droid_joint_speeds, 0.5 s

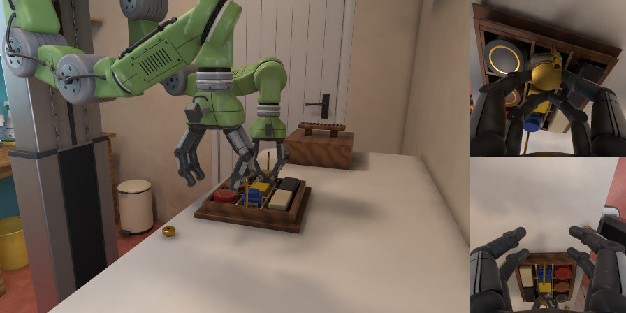R joints 7 -1 62 53 118 150 -72, 534 -252 149, 0 0 -100, -100 -6 0, 61, tips 19 -38 146, 18 38 147, -18 37 147, -18 -38 146. L joints -15 -1 57 43 145 119 -8, 538 53 64, 2 -10 -99, 96 29 -1, 34, tips 19 23 145, 18 -26 146, -18 -4 146, -18 4 146. Torso joints 845. Base. Camera 763 -740 333, -36 90 -26, 93 37 0

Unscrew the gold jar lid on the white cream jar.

[0.00, 0.00, 0.00, 0.00, 0.00, 0.00, 0.00, 0.52, 0.000, 0.000, 0.000, 0.000, 0.000, 0.000, 0.000, 0.000, 0.000, 0.000, 0.000, 0.000, -0.01, 0.00, -0.05, 0.06, -0.01, -0.01, 0.34, 0.85, 0.000, 0.000, 0.000, 0.000, 0.000, 0.000, 0.000, 0.000, 0.000, 0.000, 0.000, 0.000, 0.000, 0.000, 0.000, 0.000]
